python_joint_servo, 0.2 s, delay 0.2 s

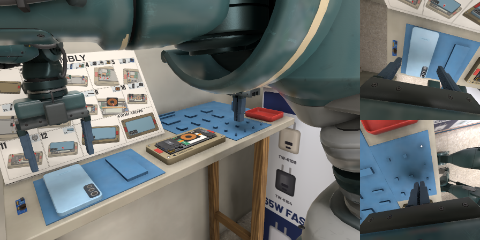R joints 76 48 -88 130 -102 90 -9, 329 -151 44, 0 0 -100, -100 -1 0, 3. L joints 86 79 -92 122 -94 86 43, 362 341 74, 0 0 -100, 1 -100 0, 92. Torso joints 378. Base. Camera -116 395 271, 77 -56 -31, -60 -80 -6
right.servo_j([1.327, 0.833, -1.531, 2.263, -1.787, 1.568, -0.158])
right.gripper.move(0.003)
left.servo_j([1.506, 1.377, -1.599, 2.126, -1.634, 1.501, 0.758])
left.gripper.move(0.092)
torso.move(0.378)
base.move(0.000, 0.000, 0.000)

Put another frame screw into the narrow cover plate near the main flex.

right.servo_j([1.334, 0.649, -1.522, 2.123, -1.782, 1.588, -0.118])
right.gripper.move(0.000)
